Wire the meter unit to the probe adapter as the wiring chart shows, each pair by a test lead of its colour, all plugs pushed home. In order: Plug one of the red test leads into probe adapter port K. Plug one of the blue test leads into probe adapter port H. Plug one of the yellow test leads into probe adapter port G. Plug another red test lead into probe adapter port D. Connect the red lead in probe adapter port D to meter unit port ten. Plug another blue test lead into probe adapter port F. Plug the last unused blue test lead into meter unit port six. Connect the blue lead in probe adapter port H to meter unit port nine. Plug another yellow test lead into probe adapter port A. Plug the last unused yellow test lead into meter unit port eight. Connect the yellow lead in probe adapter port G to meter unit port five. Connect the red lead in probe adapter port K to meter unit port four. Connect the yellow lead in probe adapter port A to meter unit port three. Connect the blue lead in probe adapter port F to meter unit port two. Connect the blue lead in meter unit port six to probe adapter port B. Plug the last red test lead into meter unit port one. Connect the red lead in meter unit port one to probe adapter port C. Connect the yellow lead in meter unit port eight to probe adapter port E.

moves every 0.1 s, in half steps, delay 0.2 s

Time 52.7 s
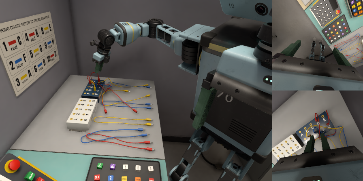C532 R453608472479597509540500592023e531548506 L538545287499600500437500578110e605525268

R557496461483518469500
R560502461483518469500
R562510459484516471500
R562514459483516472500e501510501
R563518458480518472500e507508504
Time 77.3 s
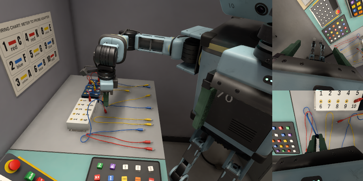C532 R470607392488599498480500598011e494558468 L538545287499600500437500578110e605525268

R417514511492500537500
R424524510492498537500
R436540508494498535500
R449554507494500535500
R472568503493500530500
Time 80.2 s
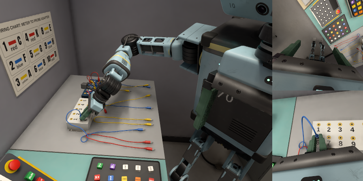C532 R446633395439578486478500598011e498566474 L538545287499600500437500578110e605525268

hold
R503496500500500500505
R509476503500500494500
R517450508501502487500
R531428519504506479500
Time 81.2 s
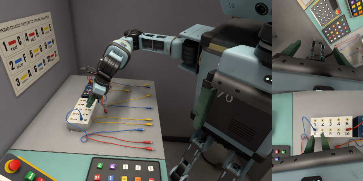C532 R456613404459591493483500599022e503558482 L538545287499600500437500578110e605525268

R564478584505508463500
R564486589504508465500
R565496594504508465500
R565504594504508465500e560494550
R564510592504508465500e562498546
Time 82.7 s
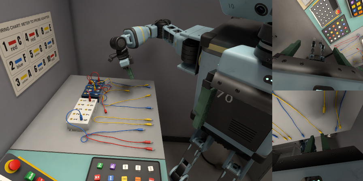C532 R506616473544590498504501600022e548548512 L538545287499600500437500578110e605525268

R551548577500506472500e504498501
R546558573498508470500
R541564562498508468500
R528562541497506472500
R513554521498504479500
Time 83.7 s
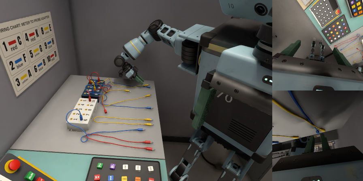C532 R523639498576564490513500599022e538551509 L538545287499600500437500578110e605525268

R554514488500496500500e531494511
R555516489500496500500e527494509
R538516492500496500500e514498505
R517510497
hold
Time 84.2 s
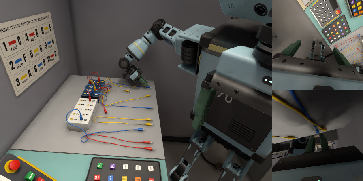C532 R532641496576564492511500599019e543550510 L538545287499600500437500578110e605524268

R500502500
hold
hold
R500504500
R499510501
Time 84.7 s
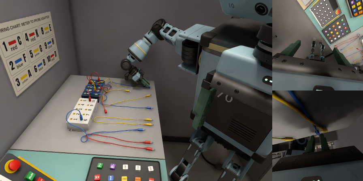C532 R533642496576564492510500600019e543550510 L538545287499600500437500578110e605525268

R497512500
R500512500
R500512500
R500510500
hold
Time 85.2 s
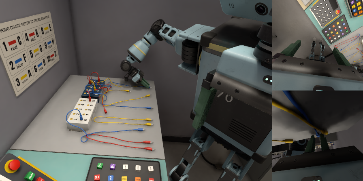C532 R533645496576564492510500600019e541551510 L538545287499600500437500578110e605525268

R500500500
hold
hold
hold
hold
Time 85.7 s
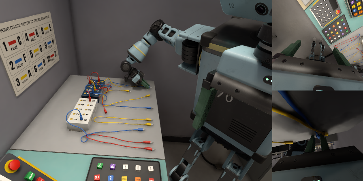C532 R533645496576564492510500600019e541551510 L538545287499600500437500578110e605525268

hold
R500502500
R500504500500500500481
hold
R500504500501500501500
hold
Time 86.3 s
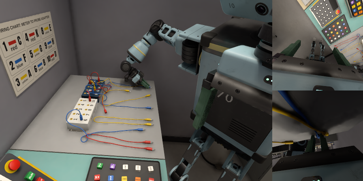C532 R533645496576564492510500599011e540551510 L538545287499600500437500578110e605525268

hold
hold
R502494475502500507500
R503482448503500517500
R497464425503500525500
R490450412503500531500e554478513
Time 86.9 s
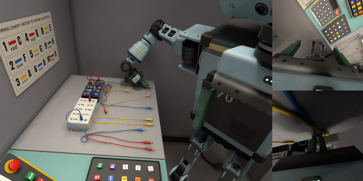C532 R533645492574567493510500600011e544549511 L538545287499600500437500578110e605525268

R476440413503500534500e551484510
R463436420503502537500e543490508
R448436427503502537500e521496504
R435438432502502538500e504502501
R424442438502500538500e483508497
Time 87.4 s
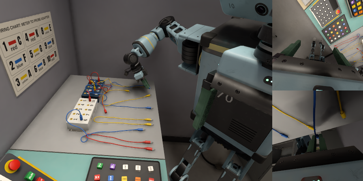C532 R527630470550587496511499599011e555545513 L538545287499600500437500578110e605524268

R417446439503500537500e465512494
R409450442503500537500e452514489
R406454445503500537500e443514484
R402458446503500537500e436514480
R399466447503500537500e430514477
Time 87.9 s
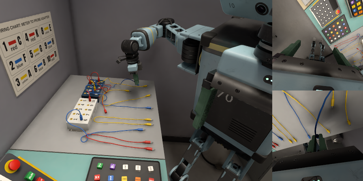C532 R505615454517599499511499599011e545548511 L538545287499600500437500578110e604525268

R394474445505500535500e425514472
R394480445503500534500
R394490445503502534500
R392496445505502535500
R393508447503500537500
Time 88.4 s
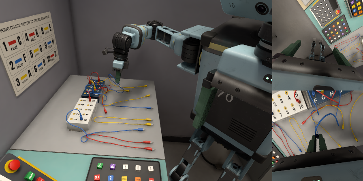C532 R477607440485599502512500599011e525552502 L538545287499600500437500578110e605525268

R397520448505500538500
R410538455505500538500
R426556464505500538500
R452570478505500535500
R476576491505500527500
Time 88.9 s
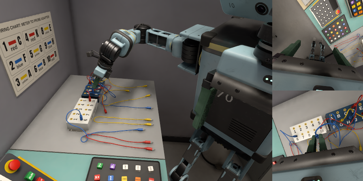C532 R451612426453588506513500599011e510556490 L538545287499600500437500578110e605524268

R493566499502498518500
R500548503502500510500
R503526503501500504500
hold
hold
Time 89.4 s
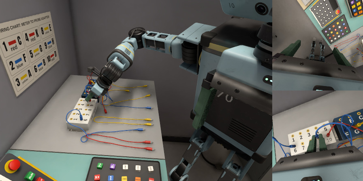C532 R446627423438578508513500599011e507560487 L538545287499600500437500578110e605524268

hold
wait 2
R500504500
R500508500
R500512500
R500516500
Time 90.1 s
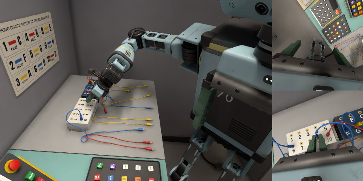C532 R446629424438578508513500599011e507560487 L538545287499600500437500578110e605524268

R501522501
R503530500
R503536500
R504532501
hold
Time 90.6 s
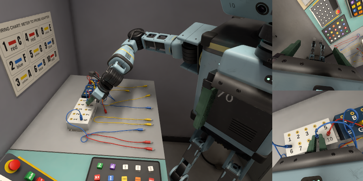C532 R446632424436577509513500599011e506562486 L538545287499600500437499578110e605524268

hold
hold
R501512501
R500506500500500494510
R500504500499500496507
hold
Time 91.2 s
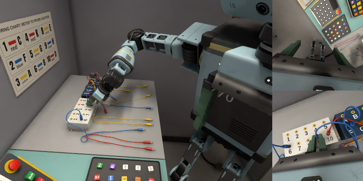C532 R446633424436577509513500599011e506562486 L538545287499600500437500578110e605525268

hold
R503494500501500499505
R508474500500500494500
R516450501498500487500
R526426505497502480500
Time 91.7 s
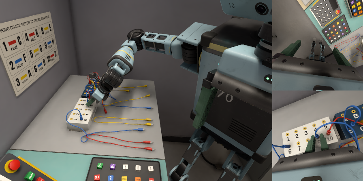C532 R447633424438578509513499599023e507561487 L538545287499600500437500578110e605524268

R536416512497502472500
R539422523495502468500
R537434530495502465500
R537450539494502463500
R536464543494502463500
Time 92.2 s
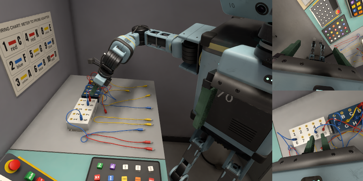C532 R455613427457590506515500599023e513554493 L538545287499600500437500578110e605524268

R535478550495504462500e523496522
R533488555495504462500e523504519
R532498559494502463500
R534504563494502463500
R534510566495504465500
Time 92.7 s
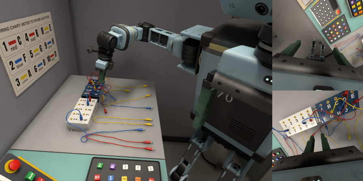C532 R465606442493600501517500599023e520553499 L538545287499600500437500578110e605525268

R532516567494504466500
R534522569492502465500
R535526570494502463500
R535532570495504465500
R534536569494504466500
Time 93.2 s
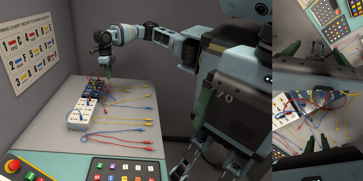C532 R473610458522597495519500598023e526551503 L538545287499600500437500578110e605525268

R534544566492502465500
R531550560492502465500
R526560553492502465500
R519568544494502466500
R512566528494502472500
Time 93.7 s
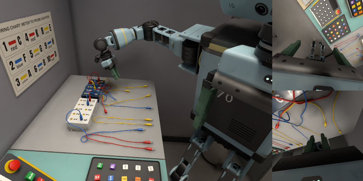C532 R482622476552585488522500598023e523552501 L538545287499600500437500578110e605525268

R507556515495502479500
R503534506
R501512501500500497500
hold
hold
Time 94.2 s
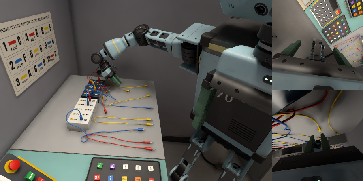C532 R484635481567572484524500597023e515557495 L538545287499600500437500578110e605525268

R521506498500498500500
R541512498500496500500
R551522499500496500500
R545528499501496501500
R531534499
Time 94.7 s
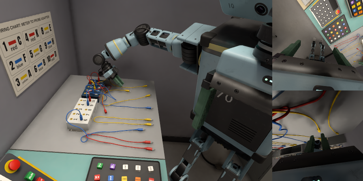C532 R492638481568572485521500598023e518555498 L538545287499600500437500578110e605525268

R516536498500498500500
R506530500
R500520500
R500510500
hold
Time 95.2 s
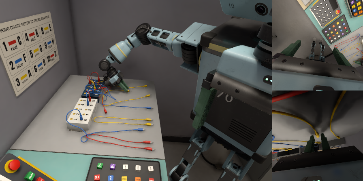C532 R496645481568572487520500598023e518556497 L538545287499600500437500578110e605525268

hold
hold
R501502499500500500478
hold
R501502501
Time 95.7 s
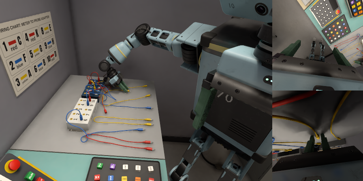C532 R496646481568572486520500598014e517556497 L538545287499600500437500578110e605525268

hold
hold
hold
R500478503503500508500
R497452500505500518500e553474537
R490430496506500528500
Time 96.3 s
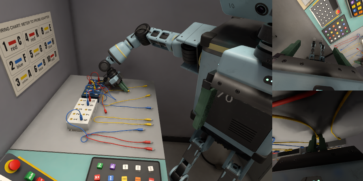C532 R496644481566574487520500598011e519555498 L538545287499600500437500578110e605525268

R484422490506500531500
R474422489508500532500
R466430484506500534500
R457438481508500535500
R452446478508500535500e521500510
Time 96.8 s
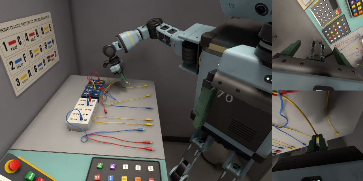C532 R490625478542590492520500598011e535547507 L538545287499600500437500578110e605525268

R446452475508500535500
R440458473508502535500
R434466470506502534500
R429470467506500537500
R427474466506498537500
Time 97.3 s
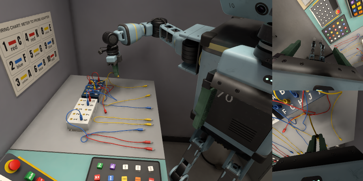C532 R473612470507600499521499598011e537547508 L538545287499600500437500578110e605525268

R427478466508500535500
R424484466508500535500
R423488465506500537500
R422492466506500537500
R423496467509500537500
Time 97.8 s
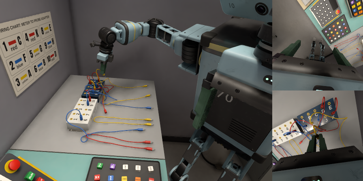C532 R455607462478597505521500598011e530548505 L538545287499600500437500578110e605525268

R426504467509500537500
R430512469509500537500
R439526474508502535500
R449538478508500535500
R467554488508500532500
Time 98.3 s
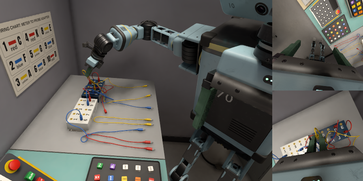C532 R436609454448584512522499598011e521551499 L538545287499600500437500578110e605524268

R486564495505500527500
R500564500503500520500
R507554501503500514500
R513538501503500508500
R517526500501500504500
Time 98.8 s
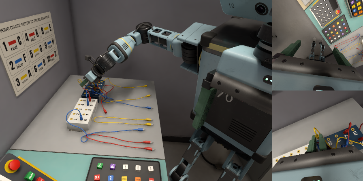C532 R432625452430570516522500598011e517554496 L538545287499600500437500578110e605525268

R514512500
R507504501
hold
hold
R483502503
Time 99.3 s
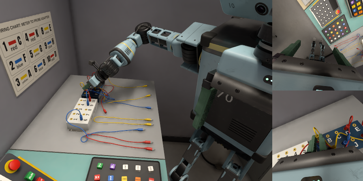C532 R435627452429569516522500598011e517554497 L538545287499600500437500578110e605525268

R468504505
R475508503
R490508502
R507504498
R520500497
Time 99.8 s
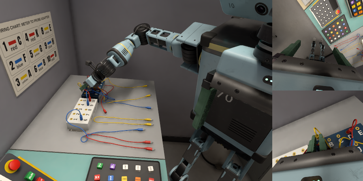C532 R430629452429569516522500598011e515555495 L538545287499600500437500578110e605525268

R524498495
R523498497
R513500498
hold
hold
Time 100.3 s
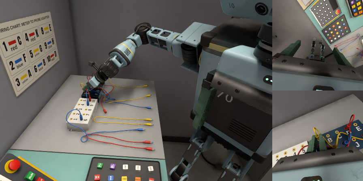C532 R435628451429569516522500598011e516554496 L538545287499600500437500578110e605525268

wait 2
R501500499
R501502499
R500508500500498500500
R500514500500494500500
R501522501500488500500
R503530500500478497500
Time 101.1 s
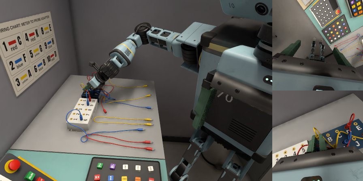C532 R435630451429569515520500598011e516555496 L538545287499600500437500578110e605524268

R504536501500472497500
R504530501500480497500
R504526501
hold
hold
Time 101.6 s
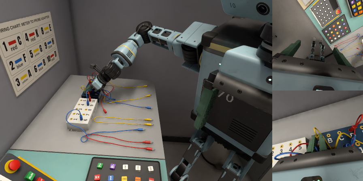C532 R435633451426567503504500600011e518553498 L539545287499600500437499578110e605525268

R500512500e501508501 Le500500500
R500504500500500494510
R500502500500500494506
hold
hold
